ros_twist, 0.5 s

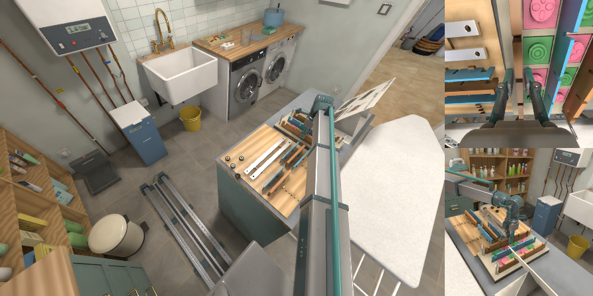R 805 371 906, 0 0 -100, 100 -4 0, 20. Base. Camera 6 225 1613, 42 45 -79, 73 -68 0

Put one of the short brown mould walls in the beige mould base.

twist: {linear: {x: -0.057, y: -0.016, z: 0.148}, angular: {x: 0.00, y: 0.00, z: 0.55}}
gripper: {position: 0.020}
cmd_vel: {linear: {x: 0.000, y: 0.000}, angular: {z: 0.000}}
